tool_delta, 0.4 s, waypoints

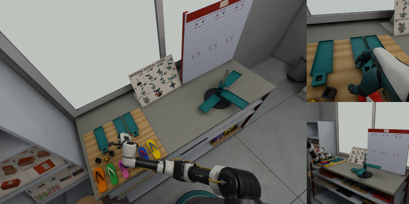R -355 948 393, -57 82 1, 1 0 100, 55, tips 15 12 124, 24 81 125, 6 81 125, -10 40 66, -21 40 59. Base. Camera 1025, -10 79 60, 99 12 0

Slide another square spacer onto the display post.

R500501500500500500501i500500500m500500500r500500500l500500499 B504506537
